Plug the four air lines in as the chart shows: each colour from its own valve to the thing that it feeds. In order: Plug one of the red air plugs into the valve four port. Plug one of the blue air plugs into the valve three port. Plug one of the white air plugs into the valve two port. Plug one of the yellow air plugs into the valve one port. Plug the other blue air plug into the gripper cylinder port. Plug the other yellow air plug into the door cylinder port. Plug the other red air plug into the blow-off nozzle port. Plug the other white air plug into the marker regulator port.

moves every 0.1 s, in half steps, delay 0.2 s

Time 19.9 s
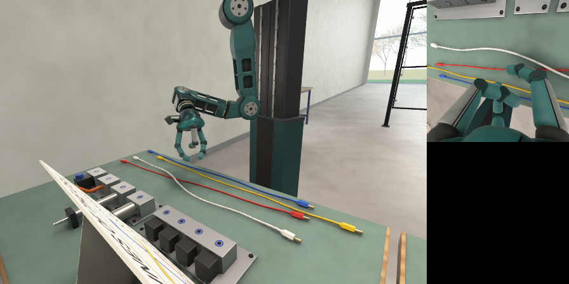C517 R487563417517591462460541582037t500529606i522513652m478513652e533532469

R613488420487460484500
R618490424485464488500
R620496429485468488500
R621504432485470490500
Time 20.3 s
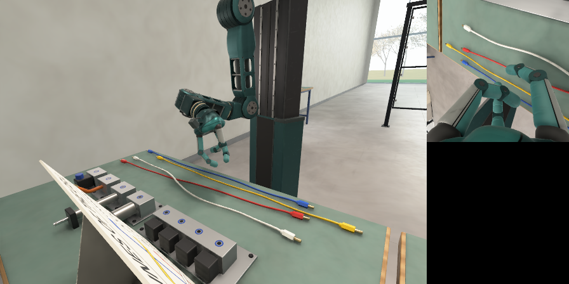C517 R511561401537586465443551565037t500529606i522513652m478513652e530532473

R614518436486476491500
R600530443488482493500
R569536457491490495500
R540536472
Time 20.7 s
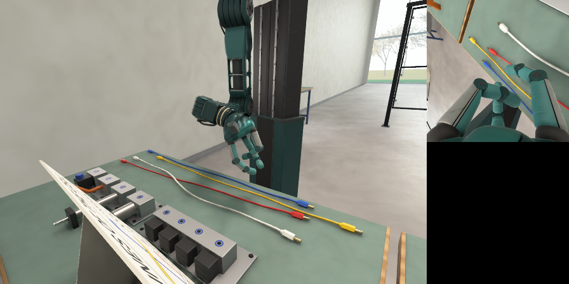C517 R535563388548581467435559548037t500529606i522513652m478513652e526532474

R516524485
R507510494
hold
hold
